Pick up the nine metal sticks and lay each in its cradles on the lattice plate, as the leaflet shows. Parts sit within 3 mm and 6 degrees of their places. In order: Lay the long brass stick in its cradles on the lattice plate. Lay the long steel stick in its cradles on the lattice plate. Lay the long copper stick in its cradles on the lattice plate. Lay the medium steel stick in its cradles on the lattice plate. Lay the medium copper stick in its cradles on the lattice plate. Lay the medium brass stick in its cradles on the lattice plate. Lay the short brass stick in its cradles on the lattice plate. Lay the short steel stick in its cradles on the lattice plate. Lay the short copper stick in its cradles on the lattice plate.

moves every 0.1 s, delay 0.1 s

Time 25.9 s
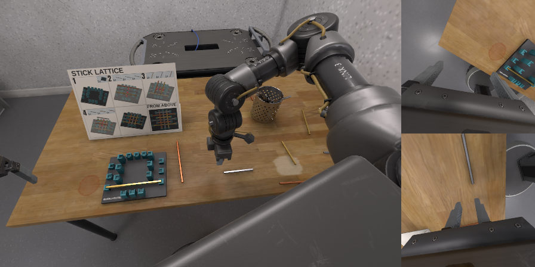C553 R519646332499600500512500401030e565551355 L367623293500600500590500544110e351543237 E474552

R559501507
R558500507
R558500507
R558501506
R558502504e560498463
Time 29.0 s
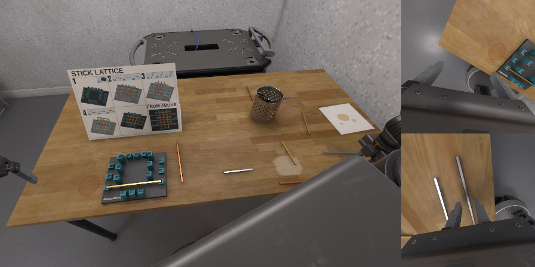C553 R656661335500600500512500401030e647554287 L367623293500600500590500544110e351543237 E474552

R497512500
R498511500500501500492e497498509
R499508500e497496509
R499505499e498496507
hold
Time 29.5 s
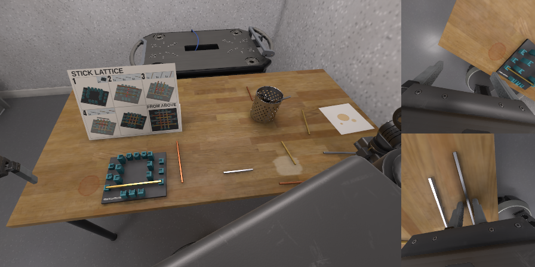C553 R655666335500600500512500401022e646554291 L367623293500600500590500544110e351543237 E474552

R500501500
hold
R500501500500500500478
hold
hold
hold
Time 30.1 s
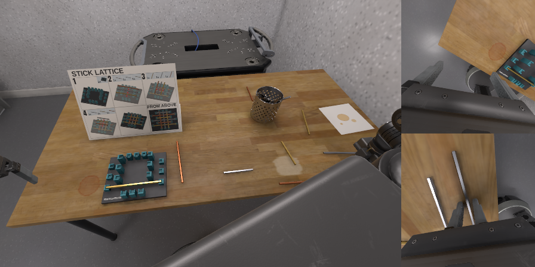C553 R655667335500600500511500401015e646554292 L367623293500600500590500544110e351543237 E474552

R500501500500500500508
hold
hold
hold
hold
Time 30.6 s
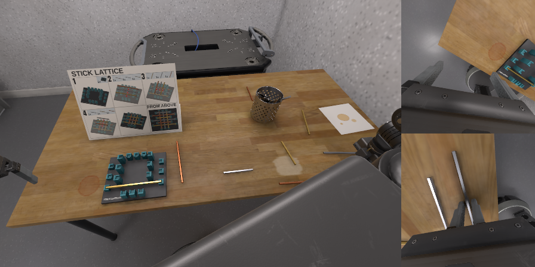C553 R655667335500600500511500401017e646554292 L367623293500600500590500544110e351543237 E474552

hold
R500499500500500500483
hold
hold
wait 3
R500494500
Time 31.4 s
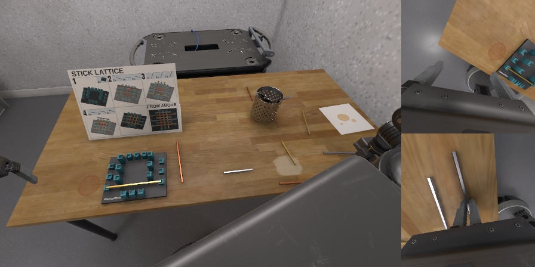C553 R655666335500600500511500401008e646554291 L367623293500600500590500544110e351543237 E474552

R499487500
R496475500
R491465501
R477461502
R463465502
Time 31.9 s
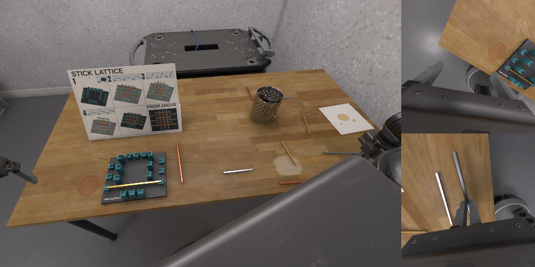C553 R653656336500600500511500401008e648552286 L367623293500600500590500544110e351543237 E474552

R450475503
R445486503
R442494504
R442498502
R441500502
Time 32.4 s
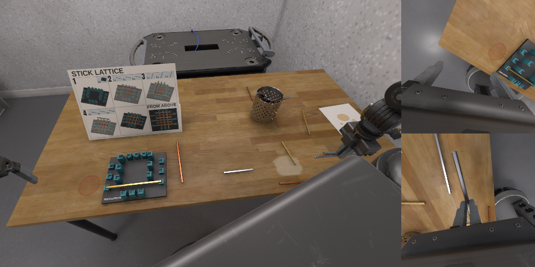C553 R628647337500600500511500401008e648550286 L367623293500600500590500544110e351543237 E474552

R441501501
R441501500
R440500499
R441499500
R440499501
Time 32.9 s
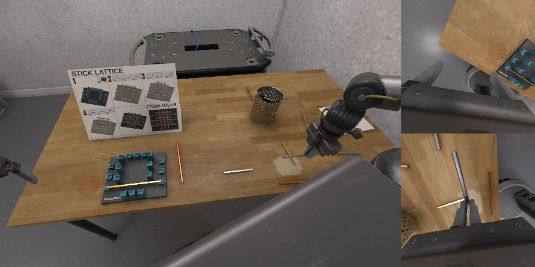C553 R598647337500600500511500401008e642551302 L367623293500600500590500544110e351543237 E474552

R440500500
R440500498e463504551
R440500498
R441500499
R442500498
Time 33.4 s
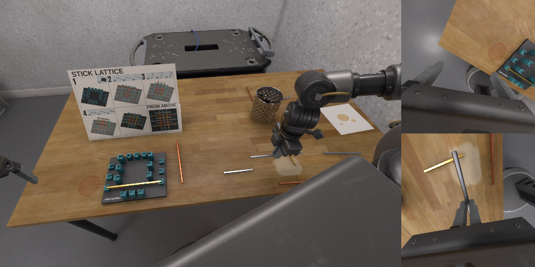C553 R571647337500600500511500401008e625554326 L367624293500600500590500544110e351544237 E474552

R442499497e444501543
R441499497e437495541
R441499497e434494536
R441499496e432493530
R441499495e429491524
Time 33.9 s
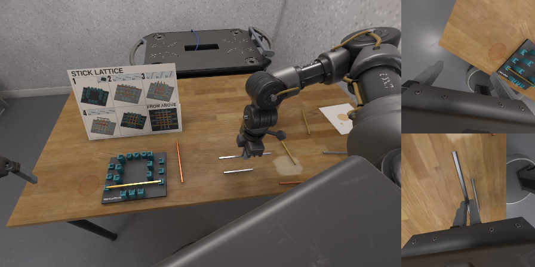C553 R541647335500600500511500401008e595554347 L367623293500600500590500544110e351543237 E474552

R441500495e431495518
R441499495e435499512
R441500495500499501500e437502506
R441500495e437500502
R441499495
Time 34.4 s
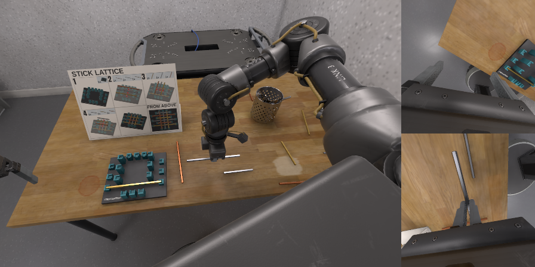C553 R509647332500600500512500401008e561553356 L367624293500600500590500544110e351543237 E474552

R440497495
R440497495
R440498494
R440499493
R442500491e447500482
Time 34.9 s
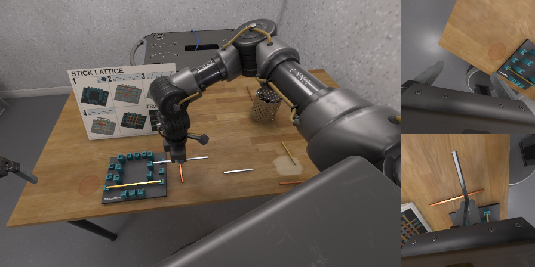C553 R479646330500600500512500401008e532553353 L367623293500600500590500544110e351543237 E474552

R442500492
R443500493
R443502492e447493471
R445505491e448493467
R453507493e457500469
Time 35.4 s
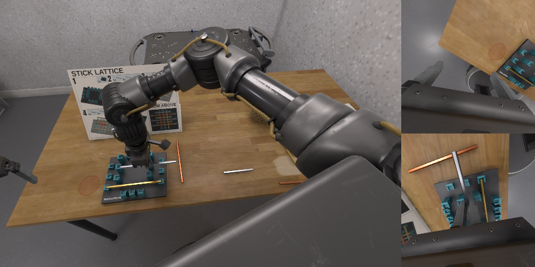C553 R453647326500600499512499401008e505553341 L367623293500600500590500544110e351543237 E474552

R465511494e469510475
R481518498e481515484
R493523500e493522492
R500519501
R502512501
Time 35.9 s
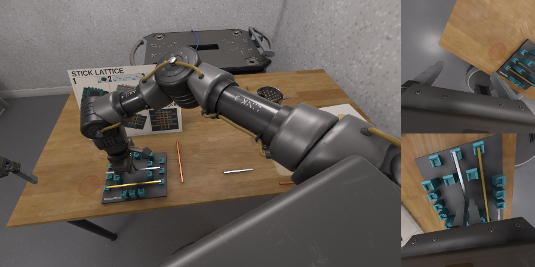C553 R437655323500600500512500401008e491558330 L367623293500600500590500544110e351543237 E474552

R501505500
hold
R500500500
hold
hold
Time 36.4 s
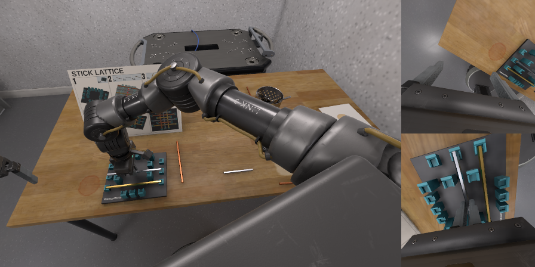C553 R437658324499600500512500401008e492561329 L367624293500600500590500544110e351543237 E474552

R501503500
R501505500
R500507500
R500506500
R500504500
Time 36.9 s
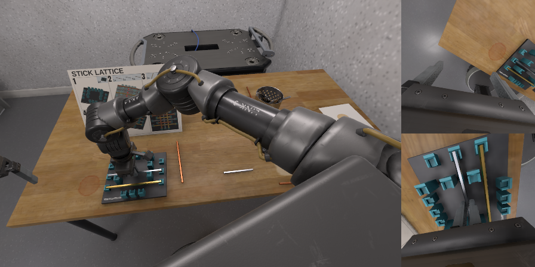C553 R437660323500600500512500401008e491562329 L367624293500600500590500544110e351543237 E474552

R500502501500500500514
R500501500500500500508
hold
hold
hold
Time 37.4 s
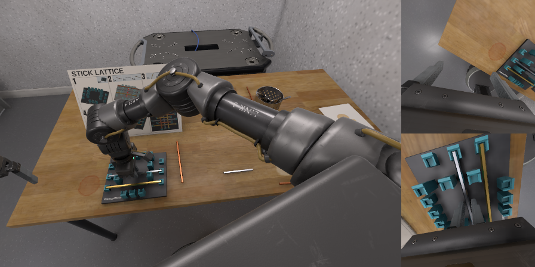C553 R437661324500600500512500401016e491563329 L367624293500600500590500544110e351543237 E474552

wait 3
R501494500
R501487500
R501478501
R502472501500498500514
R508475503500494500500
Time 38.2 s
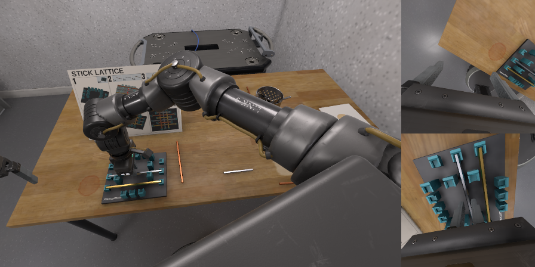C553 R438655324499600500512500401016e492560330 L367624293500600500590500544110e351544237 E474552

R514482506500489499500
R518490507500484499500
R519494508500481500500
R519496508500479500500
R518496509500479500500
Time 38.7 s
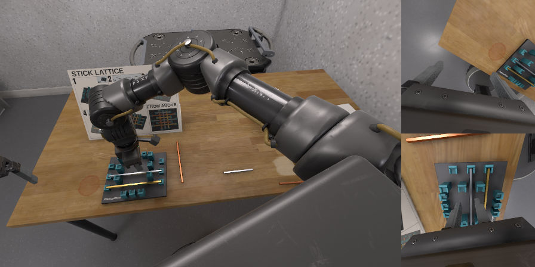C553 R445648327500600500536501407030e498552336 L367624293500600500590500544110e351543237 E474552

R519497508500479500500e515488510
R519498508500479500500e514487509
R519499508500479500500
R519501507499480499500
R519500508500480500500
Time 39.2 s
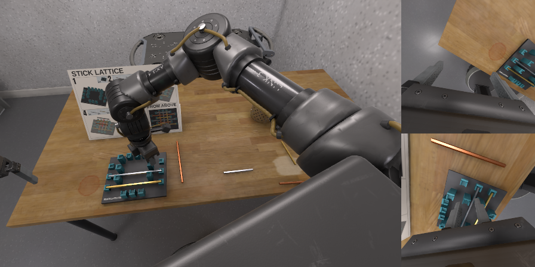C553 R454647331499600501567501426030e505547341 L367623293500600500590500544110e351543237 E474552

R519501508500480500500
R519500509500479500500
R519501508500479500500
R520502508500479500500
R520503508500480500500
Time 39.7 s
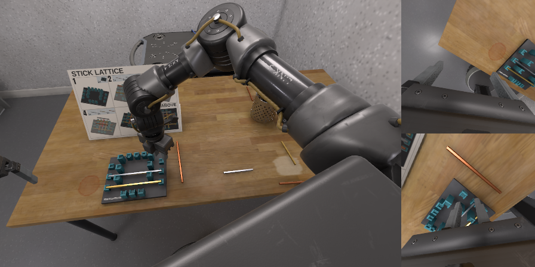C553 R464647335499600500589501455030e513544345 L367623293500600500590500544110e351543237 E474552

R520504509500480500500
R519505508500479500500
R518507508500479500500e510496504
R517508507500480500500e510498504
R515511507500480500500e510506504
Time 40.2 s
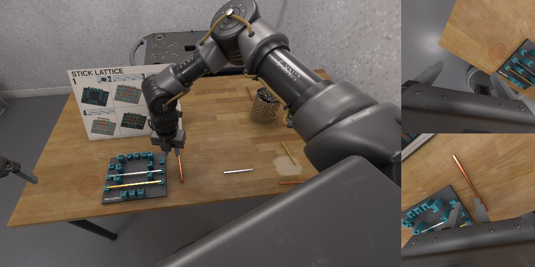C553 R473651339500600500599500490030e520543348 L367624293500600500590500544110e351544237 E474552

R513514506500481500500e512514505
R509517505500483500500e509518504
R507519503500487500500e506519503
R504518501500492500500e503519502
R502513500e502516501
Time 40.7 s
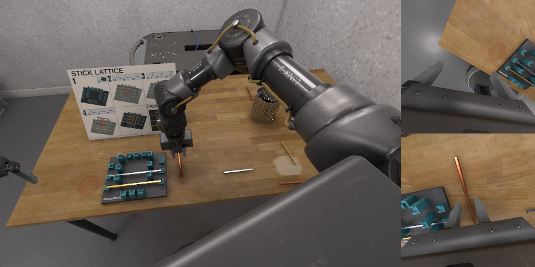C553 R478658342500600500598500518030e525549350 L367623293500600500590500544110e351544237 E474552

R501508500e502512501
R500502500
hold
hold
hold
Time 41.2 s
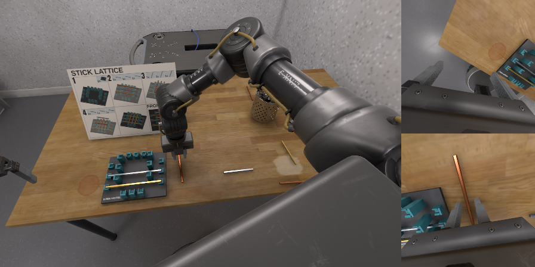C553 R478660342500600500598500519030e526552351 L367623293500600500590500544110e351543237 E474552

R499505500
R498510499
R497513499500501500500
R498512499500501500492
R499508499
R500505499
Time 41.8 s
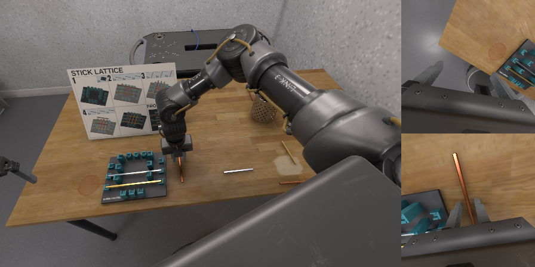C553 R478664342500600500598500518030e524556350 L367623293500600500590500544110e351543237 E474552

hold
R500501500
hold
R500500500500500500478
hold
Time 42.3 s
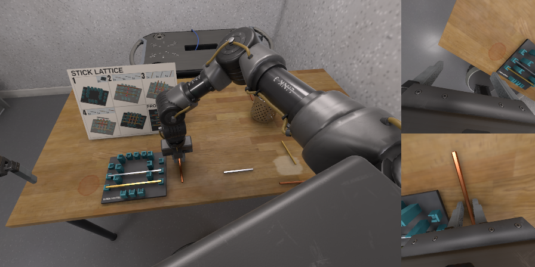C553 R478666341500600500598500518022e524557350 L367623293500600500590500544110e351543237 E474552

hold
hold
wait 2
R500494500
R500488500500501500500
R499479499500506500500
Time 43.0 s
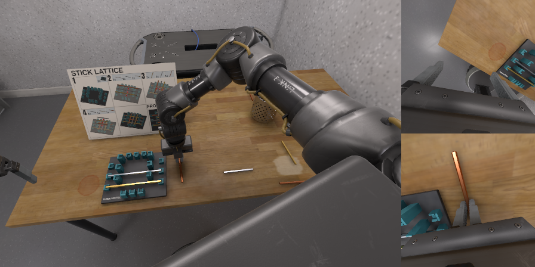C553 R478664341500600500598500518008e524557350 L367623293500600500590500544110e351543237 E474552

R498475498500510500500
R495474499500515500500
R492478499500519499500
R489481499500521499500
R487484497500521500500
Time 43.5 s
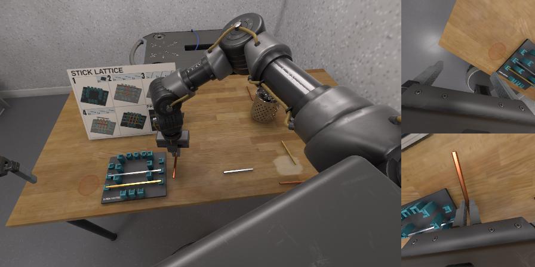C553 R475653341500600500600500495008e525550351 L367623293500600500590500544110e351543237 E474552

R485486497500521500500
R484488498500521500500e488495496
R482490498500520500500e486497495
R481492497500520500500e485499495
R480494496500520500500e484502494
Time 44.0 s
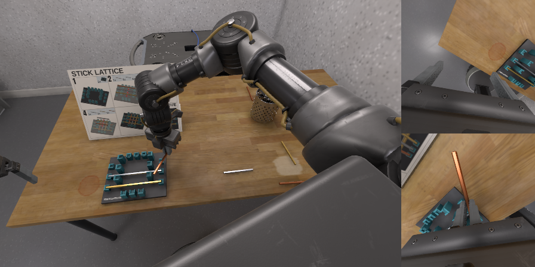C553 R467648340500600500591500460008e520548349 L367623293500600500590500544110e351543237 E474552

R480495497500520500500e483502494
R480497496500520500500
R480499496500521500500
R479500496500521500500
R479500496501520501500
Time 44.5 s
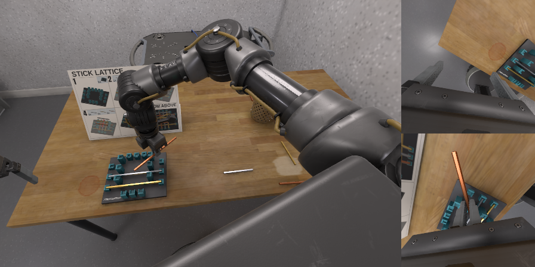C553 R457646338500600500571500430008e512551345 L367624293500600500590500544110e351544237 E474552

R480500496501520501500
R480501496500520500500
R480502497500520500500e479503488
R479502497500521500500e479499486
R480502498500521500500e480500486
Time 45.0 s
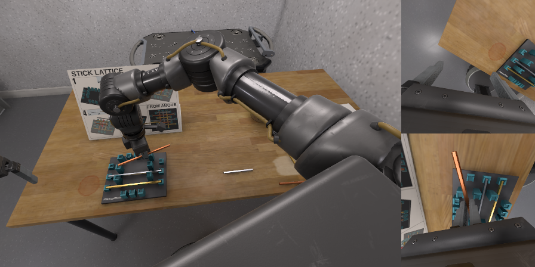C553 R448647336500600500545500411008e503554339 L367623293500600500590500544110e351543237 E474552

R480503498500520501500
R481507497500517500500
R482510496500513500500
R487516497500508500500
R494521499
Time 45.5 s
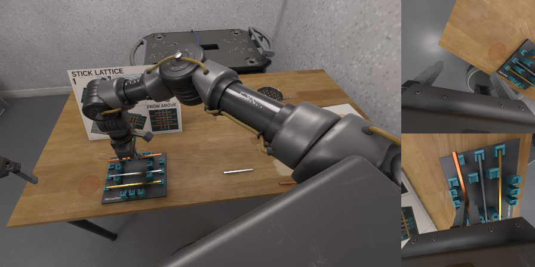C553 R437651334500600500514500401008e493557332 L367624293500600500590500544110e351544237 E474552

R499519501
R501512501
R501505500
hold
R500500500
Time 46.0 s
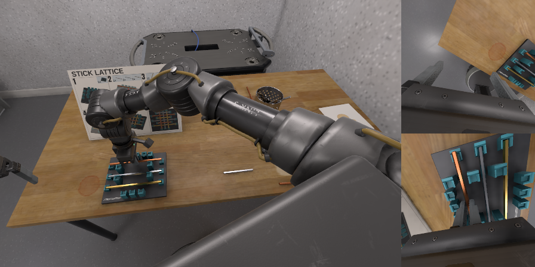C553 R436658334500600500512500401008e491563329 L367624293500600500590500544110e351544237 E474552

hold
hold
R500503500
R500505499
R500507499
R500506500
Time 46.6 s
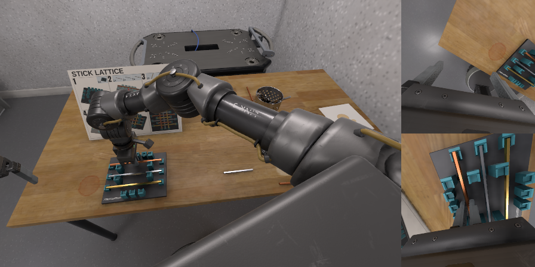C553 R436659334500600500512500401008e491564328 L367624293500600500590500544110e351544237 E474552

R501505500
R501502500500500500515
R500501500500500500508
R500500500
hold
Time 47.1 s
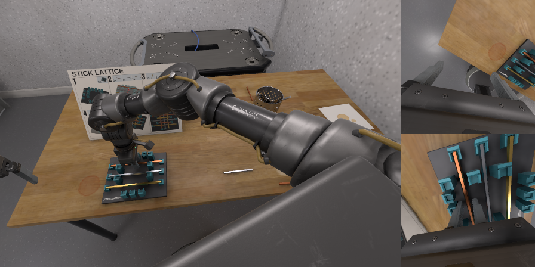C553 R436661334500600500512500401023e491565328 L367624293500600500590500544110e351544237 E474552

hold
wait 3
R500494500
R500487500
R501478501
R504472500500500500514
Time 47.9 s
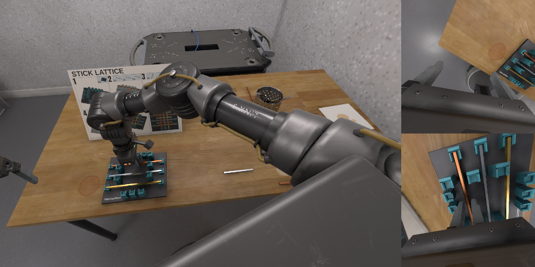C553 R436659334500600500512500401016e491564328 L367624293500600500590500544110e351544237 E474552

R515473501
R530480502e529483527
R545488505e540481532
R555494505500501500500e547481532
R561497505e552487531
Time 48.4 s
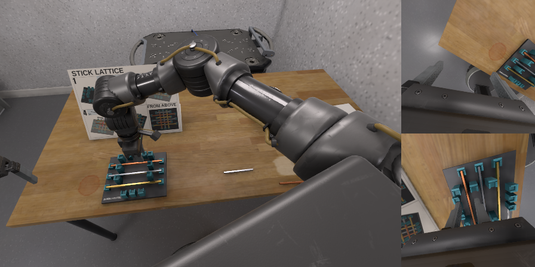C553 R446647335500600500512500401030e502554339 L367623293500600500590500544110e351543237 E474552

R563500503e554495528
R562501504499501500500e555498524
R562501504e555497520
R562499505499502499500
R561498504
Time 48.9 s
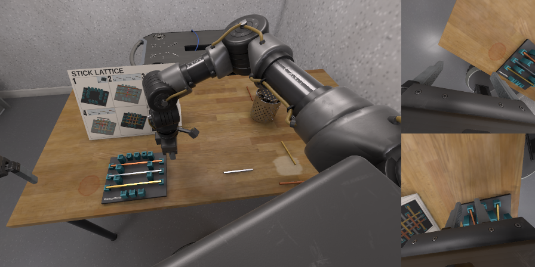C553 R477647338499600501511501401030e529550352 L367623293500600500590500544110e351543237 E474552

R560498504
R561500504500501500500
R561501505
R560501505e559497498
R559501505500501499500e559498494
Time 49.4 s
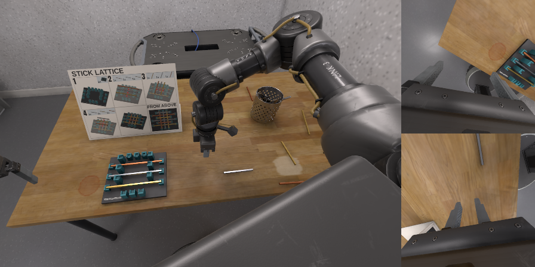C553 R507647340499600501508501400030e559550356 L367624293500600500590500544110e351544237 E474552

R560500505500502499500e562502488
R561500504e566502484
R561500504500501500500
R561500504500501500500
R562500504
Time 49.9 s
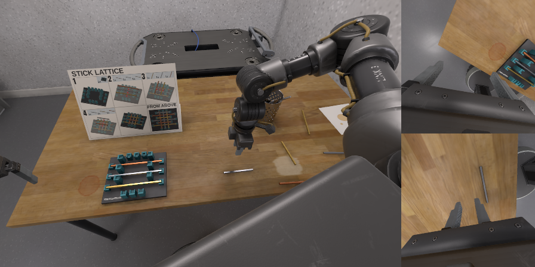C553 R538647343500600501507501400030e591550349 L367623293500600500590500544110e351543237 E474552

R561500504500501500500
R561500504500502500500
R559500503
R559499503500501499500
R559500503500501499500
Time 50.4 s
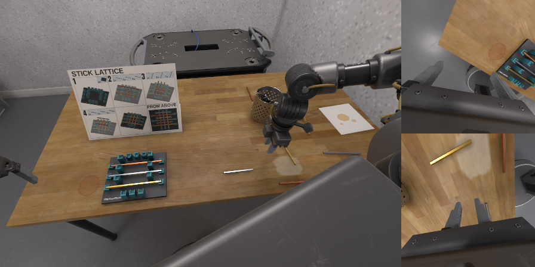C553 R568647345499600500504500400030e621551331 L367623293500600500590500544110e351544237 E474552

R559501503
R560501503500502500500
R561501504
R561500504
R562500504500501499500e516504467
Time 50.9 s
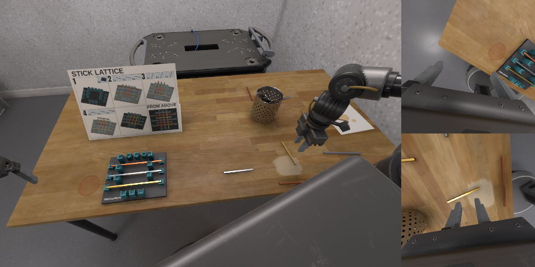C553 R598647347499600500502500400030e638552309 L367623293500600500590500544110e351544237 E474552

R562500505e512506472
R561501506500502499500
R561502506
R560504505
R558510505501501499500
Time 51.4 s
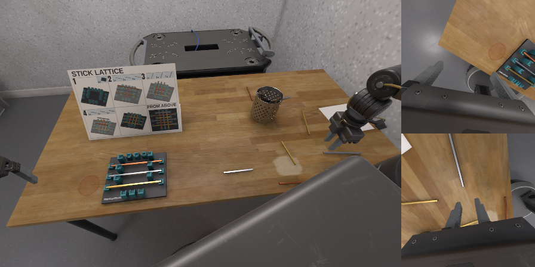C553 R629647349499600500500500400030e644554297 L367623293500600500590500544110e351543237 E474552

R553517505
R540524503
R524526503
R510523502
R502515501
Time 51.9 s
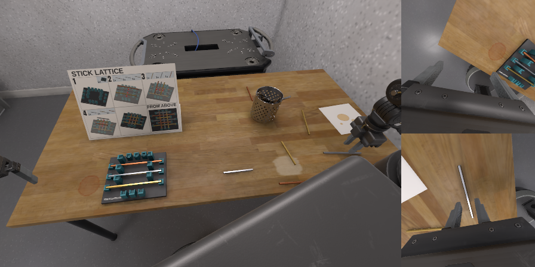C553 R652656351500600500499500400030e643554300 L367623293500600500590500544110e351543237 E474552

R499507500500500500500
hold
hold
hold
R499505500
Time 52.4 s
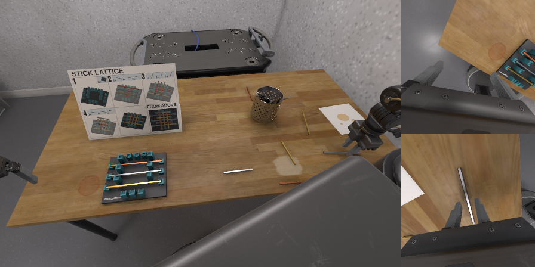C553 R653661351500600500499500400030e641554303 L367623293500600500590500544110e351543237 E474552

R498510500
R498513499
R498512498500500500492
R499509498
R499506499
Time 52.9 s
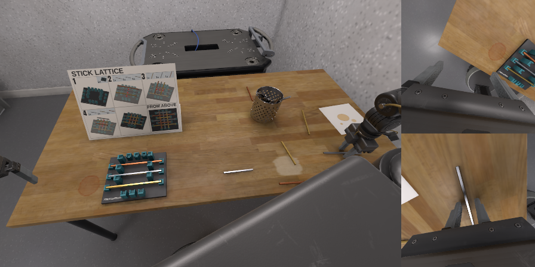C553 R652666351500600500499500400026e640555305 L367623293500600500590500544110e351543237 E474552

hold
hold
hold
R500500500500500500478
hold
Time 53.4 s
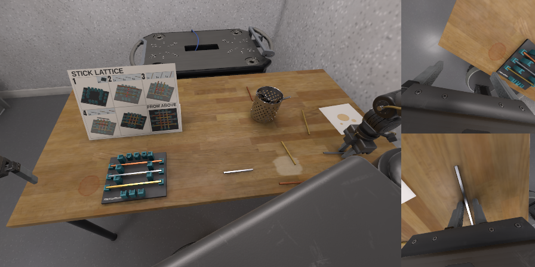C553 R652667351500600500499500400015e640555306 L367623293500600500590500544110e351543237 E474552

hold
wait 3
R500494500
R499487500
R496474499
R490465497500498500500
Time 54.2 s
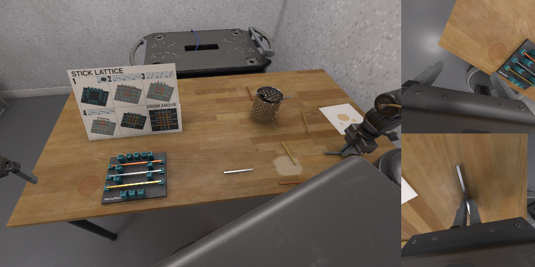C553 R652664351500600500499500400008e640554304 L367623293500600500590500544110e351543237 E474552

R476462496500496500500
R462465495500493500500
R449474494500490500500
R442485494499488500500
R439494493499486501500
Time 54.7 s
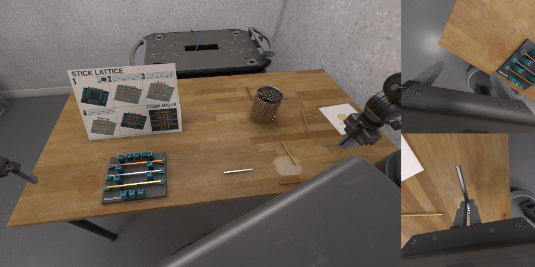C553 R638648349500600501508501400008e645553294 L367623293500600500590500544110e351543237 E474552

R438498493499485501500
R438500492500485501500
R438500492500485500500
R440501492500485500500
R440501492499485501500
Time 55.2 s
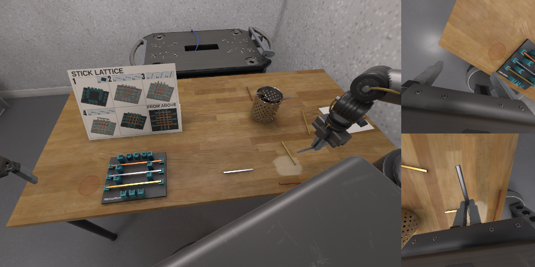C553 R608647345500600501532500405008e642552302 L367623293500600500590500544110e351543237 E474552

R441501492499485501500
R441499493500485501500
R441499493500486500500e467499544 Le501500500
R441500492500486500500e461497547
R442499493500485500500
